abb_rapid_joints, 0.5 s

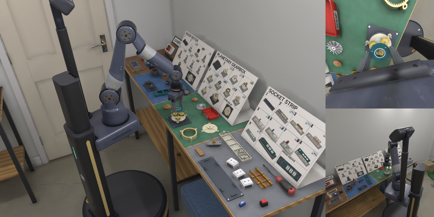R joints 38 27 105 1 47 40, 351 -224 92, 0 1 -100, -98 -21 0, 56. Torso joints 524. Base. Camera -615 -1371 1088, 50 67 -55, 76 -64 -8
MoveAbsJ [37.9,27.2,105.4,0.6,47.5,39.5], vmax, fine, tool0;
g_MoveTo 55.7;
Set_torso [524.4];
Set_base [0.0,0.0,0.0];

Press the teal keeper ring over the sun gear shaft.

MoveAbsJ [38.1,31.2,106.5,0.6,42.3,39.2], vmax, fine, tool0;
g_MoveTo 45.9;
Set_base [0.1,0.1,0.0];
